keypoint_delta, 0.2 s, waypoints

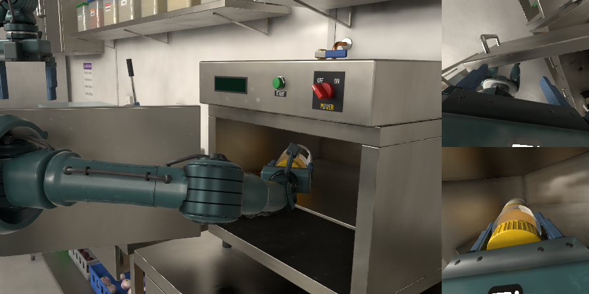R 182 247 989, 29 -8 95, 96 0 -29, 82. L -439 65 915, 0 100 0, 99 0 -17, 110. Camera 1405, 0 20 98, 100 -1 0

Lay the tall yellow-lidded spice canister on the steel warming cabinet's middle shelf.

R500502500509500497491500503 L500500500
